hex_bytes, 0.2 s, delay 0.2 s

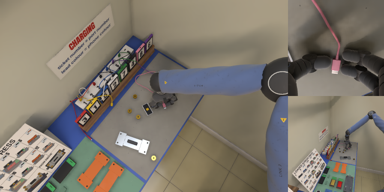R 125 1054 348, 16 98 -10, 93 -11 35, 18, tips 0 -20 158, 15 20 160, -15 20 160. Base. Camera 1880, 1 94 35, 100 -1 0

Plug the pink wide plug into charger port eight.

800800800800800800F478007FE7F78007CC8018007F6802800800800
